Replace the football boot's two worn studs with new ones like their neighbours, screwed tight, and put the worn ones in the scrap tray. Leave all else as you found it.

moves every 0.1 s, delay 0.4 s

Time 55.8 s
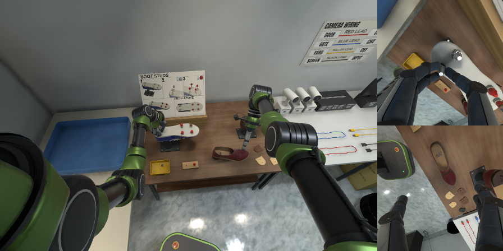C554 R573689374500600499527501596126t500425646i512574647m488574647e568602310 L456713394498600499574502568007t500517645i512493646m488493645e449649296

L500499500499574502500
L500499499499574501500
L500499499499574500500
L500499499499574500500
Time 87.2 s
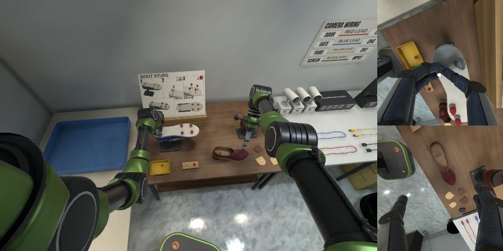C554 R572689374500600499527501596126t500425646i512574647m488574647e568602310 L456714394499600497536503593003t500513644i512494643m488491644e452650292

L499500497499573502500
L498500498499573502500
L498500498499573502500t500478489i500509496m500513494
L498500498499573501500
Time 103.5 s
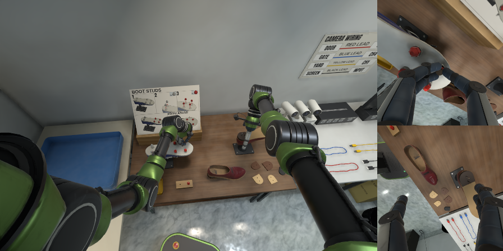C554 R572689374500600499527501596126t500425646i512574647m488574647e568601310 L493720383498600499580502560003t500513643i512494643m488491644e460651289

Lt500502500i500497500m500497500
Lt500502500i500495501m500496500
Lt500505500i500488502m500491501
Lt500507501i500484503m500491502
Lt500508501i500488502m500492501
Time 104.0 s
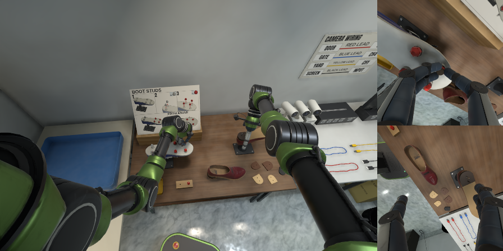C554 R572689374500600499527501596126t500425646i512574647m488574647e568601310 L493720383498600499580502560007t500516644i512494643m488490645e460652289

Lt500503501i500494502m500495501
Lt500500501i500498501
L500498499
L500497498t500499500
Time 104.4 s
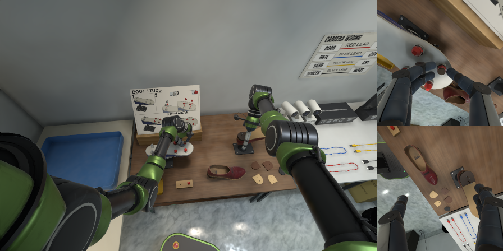C554 R573689374500600499527501596126t500425646i512574647m488574647e568601311 L493720382498600498580502560024t500523645i512481645m488482646e460652289

L499496498500513501500m500499500
L499495498500535501500
L499494499500556501500
L500494500500568501500
L501494501500572501500
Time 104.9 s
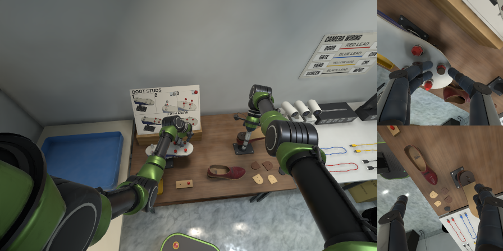C554 R573689374500600499527501596126t500425646i512574647m488574647e568601311 L493720382498600498580502560029t500524646i512478646m488478646e460652289

L502495501500574501500
L502496500499575501500
L502497499499575500500
L501497498499575500500
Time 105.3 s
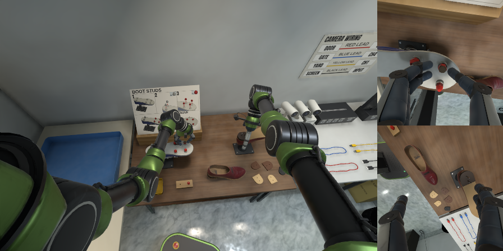C554 R573689374500600499527501596126t500425646i512574647m488574647e568601311 L493719382495600500600505505029t500524645i512478646m488477646e460649295

L501497497499574500500
L501497497499574501500
L501497497499574501500
L501497497499575501500
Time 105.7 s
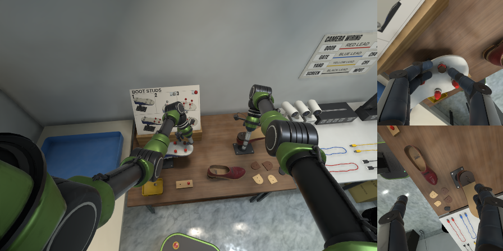C554 R573689374500600499527501596126t500425646i512574647m488574647e568601310 L493719383496600505570506429029t500524645i512478646m488477646e464640309

L500497497499575501500
L500498497499575501500
L500498497500575502500
L500499497500575502500
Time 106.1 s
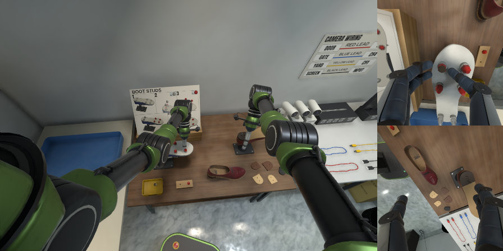C554 R572689374500600499527501596126t500425646i512574647m488574647e568601310 L493718383500600507505507400029t500524645i512478646m488477646e470630318

L500498496501574501500
L499498497501574501500
L499498496501575502500
L498499497501575503500
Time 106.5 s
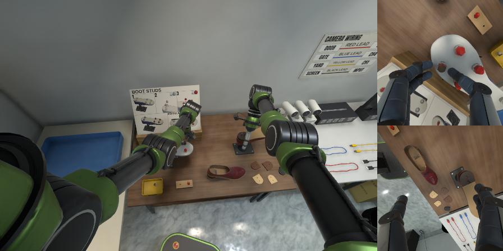C554 R572689374500600499527501596126t500425646i512574647m488574647e568601310 L494718383505600504422506438029t500524645i512478646m488477646e475631316

L498499497502575503500
L499500497502575502500
L499502498503575501500
L499504498503573500500
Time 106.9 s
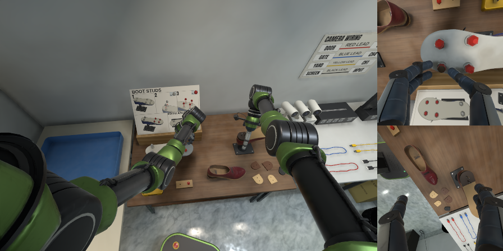C554 R572689374500600499527501596126t500425646i512574647m488574647e568601311 L494718383507600499400507506029t500524645i512478646m488477646e474641304

L498505499503571500500
L498504500503561499500
L499502501503540499500
L499501500502520499500
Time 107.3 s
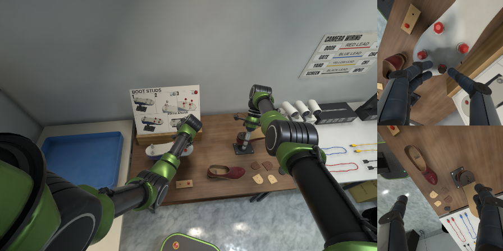C554 R572689374500600499527501596126t500425646i512574647m488574647e568601311 L494719382502600496439505579029t500524645i512478646m488477646e468649292

hold
hold
L500499499
hold
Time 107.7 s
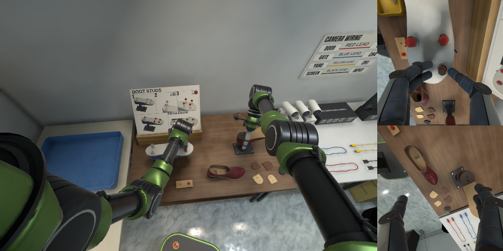C554 R573689374500600499527501596126t500425646i512574647m488574647e568601311 L493720382500600497507503600029t500524645i512478646m488477646e463653285

Lt500498500i500502500m500502500
Lt500495500i500505500m500505500
hold
Lt500495500i500505500m500505500
Lt500495500i500505500m500505500
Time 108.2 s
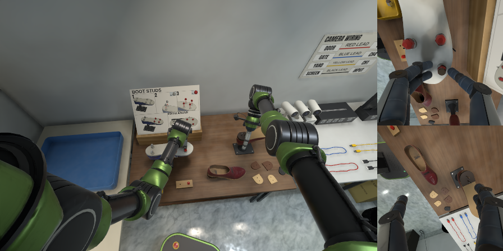C554 R572689374500600499527501596126t500425646i512574647m488574647e568601311 L493720382500600498510502599029t500524645i512478646m488478646e463653284

L500499499t500501500i500505500m500505500
L500500499t500501500i500505500m500505500
Li500505500m500505500
Li500505500m500505500
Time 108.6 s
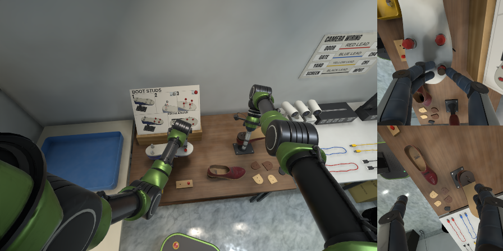C554 R573689374500600499527501596126t500425646i512574647m488574647e568601311 L493720382500600498510502599019t500519646i512483646m488483646e463653284

Li500505500m500505500
L500499500500499500500i500505500m500505500
L500499499500484500500t500499500i500502500m500501500
L500500499500464500500t500495498i500502498m500503498
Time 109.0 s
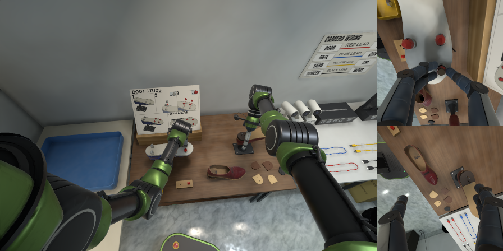C554 R572689374500600499527501596126t500425646i512574647m488574647e568601311 L493720382500600498510502599013t500519646i512489647m488489647e463653285

L501500499500445500500t500493497i500503498m500505497
L501499500499434500500t500494498
L501498500499428500500t500493498i500502499
L500497500499425500500t500492498i500503499m500504499
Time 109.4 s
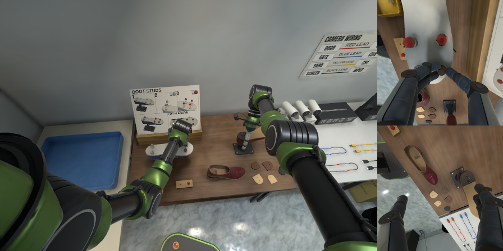C554 R573689374500600499527501596126t500425646i512574647m488574647e568601311 L493720382500600497506503600010t500519646i512493647m488491647e463653285

L500497500500424500500t500491497i500504498m500505498
L501497501500424500500t500491497i500504498m500508497
L501497502500424500500t500490497m500511496
L501497503500424500500t500489496i500502499m500511496
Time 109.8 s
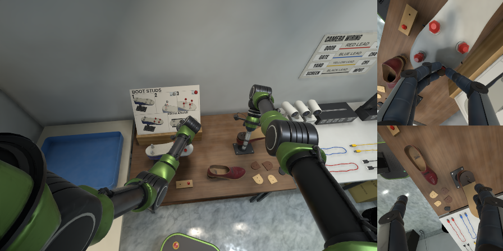C554 R572689374500600499527501596126t500425646i512574647m488574647e568601311 L494721382504600496435505576007t500517645i512495645m488492646e468650291

L501496503500424500500t500490496i500499500
L500497502499424500500m500514494
L500498502499424500500
L499498501499424500500
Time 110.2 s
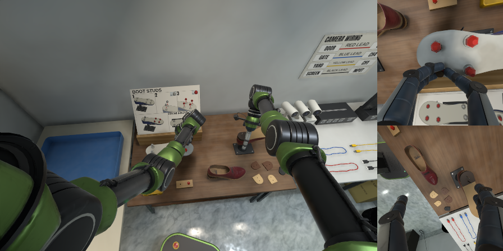C554 R573689374500600499527500596126t500425646i512574647m488574647e568601311 L494721382506600500400506501003t500515644i512500643m488489647e474641304

L498497501499424500500i500499501m500511496
L497497500499424499500
L497497500499424499500
L497498499500424499500
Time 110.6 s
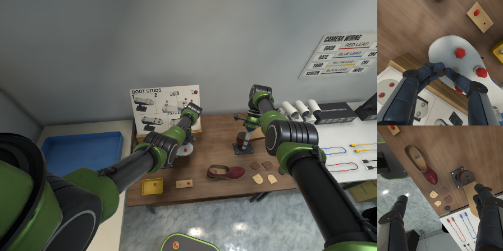C554 R572689374500600500527500596126t500425646i512574647m488574647e568601311 L494721383504600505426506433004t500516645i512499643m488492646e476629318

L497498499500424498500
L497497498500424498500
L497498498500424498500
L498498497500423497500
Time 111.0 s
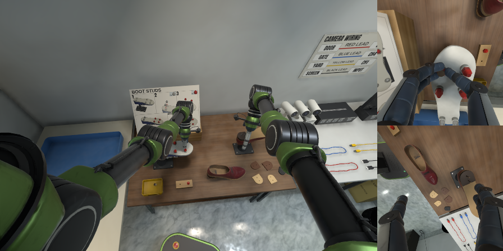C554 R572689374500600499527501596126t500425646i512574647m488574647e567601311 L494721383498600506512506401004t500517645i512499644m488492647e472626323

L498498497500423497500
L498498496501424496500
L499498496501424497500
L499499495502424497500
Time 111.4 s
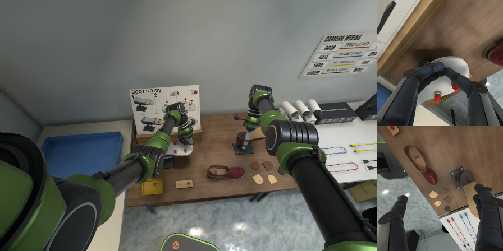C554 R572689374500600499527501596126t500425646i512574647m488574647e568601311 L493721383494600503582507443004t500517645i512499644m488492647e464638311

L500499495502437497500
L501498496502459497500t500488495i500498500m500511494
hold
hold
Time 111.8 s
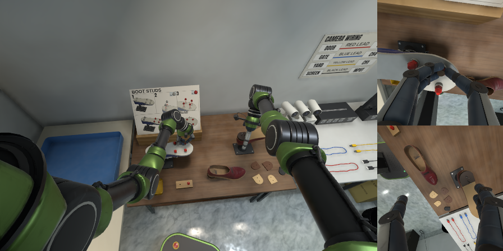C554 R572689374500600499527501596126t500425646i512574647m488574647e568600310 L493721383495600498597506525004t500517645i512499644m488492647e461648297

hold
L501498496501500500500
hold
Lt500491497i500499501m500510496
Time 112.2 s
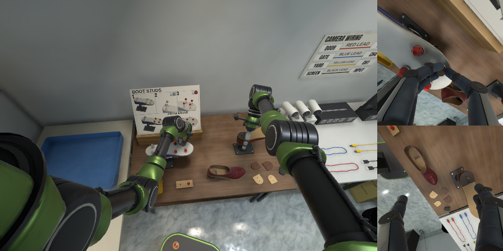C554 R572689374500600499527501596126t500425646i512574647m488574647e568600310 L493721382498600498576503564004t500516644i512498644m488492647e460652288

Lt500497499i500500501m500503499
L500497497500504500500t500501500i500499500m500499500
L500496497500524500500t500502500i500497500m500498500
L501495497500546500500t500503500i500496500m500496500
L501494498500564501500t500503500i500495500m500495500
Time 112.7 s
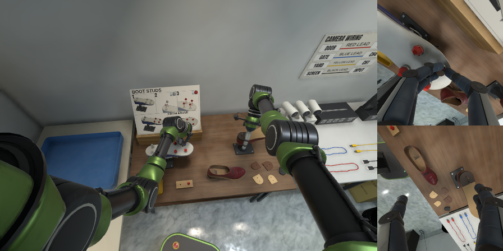C554 R572689374500600499527501596126t500425646i512574647m488574647e568600310 L493721382498600498575503566005t500516644i512498644m488491646e460652287

L502494500500572501500t500506500i500484501m500490500
L502495501500574500500t500506500i500482502
L502496501500575500500t500504500i500487502
L502497500499575500500t500499500i500495501
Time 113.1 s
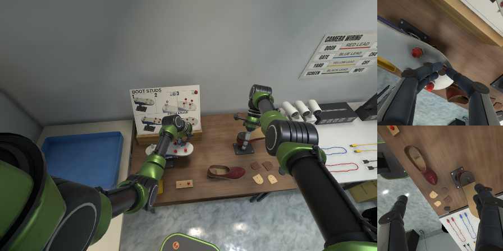C554 R573689374500600499527501596126t500425646i512574647m488574647e568601310 L493720382497600498587504549010t500520645i512496644m488490647e460651290

L501497499499575500500t500495500
L501497499499575500500i500501500
L501497498499575500500
L501497498499575500500
